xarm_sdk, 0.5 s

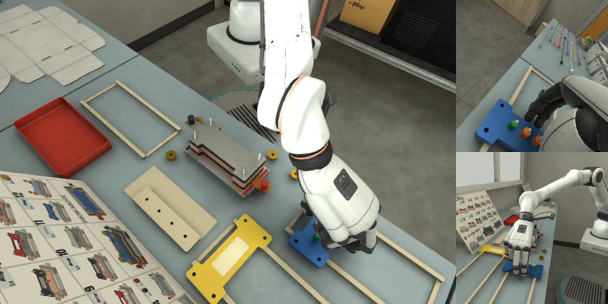R 346 694 30, -1 2 -100, -27 96 2, 60, tips 21 26 177, 34 107 178, 9 107 178, -14 58 86, -31 57 78. Base. Camera 632 753 561, -32 -48 -82, -85 53 2
arm.set_servo_cartesian([345.8, 694.0, 29.9, 179.0, -0.1, -164.1])
arm.set_gripper_position(374)
arm.move_thumb(21.3, 25.6, 177.0)
arm.move_index(33.8, 106.6, 178.5)
arm.move_middle(8.9, 107.1, 178.2)
arm.move_ring(-14.4, 58.3, 86.4)
arm.move_little(-30.8, 56.7, 78.1)
base.move(0.0, 0.0, 0.0)

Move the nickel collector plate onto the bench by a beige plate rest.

arm.set_servo_cartesian([345.5, 693.2, 38.1, 179.0, -0.1, -164.1])
arm.set_gripper_position(368)
arm.move_thumb(21.3, 25.8, 176.1)
arm.move_index(33.9, 106.5, 178.5)
arm.move_middle(8.9, 106.9, 178.2)
arm.move_ring(-14.1, 57.1, 92.9)
arm.move_little(-29.8, 55.7, 84.1)
base.move(0.1, 0.0, 0.0)
